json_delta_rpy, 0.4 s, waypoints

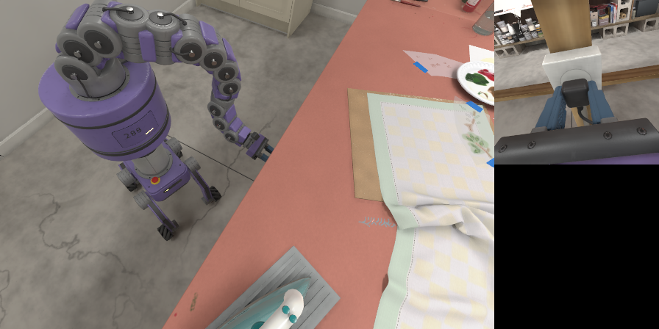R 495 379 622, 91 29 -30, 31 -95 1, 35. Base. Camera 777 -63 1499, -35 33 -88, 68 74 1

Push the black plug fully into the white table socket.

{"arm": {"position": {"x": 6.0, "y": 2.7, "z": 0.3}, "rotation": {"roll": 0.0, "pitch": 0.0, "yaw": 0.2}, "grip": 0.00}, "base": {"forward": 0.0, "left": -0.1, "turn_left": 0.0}}
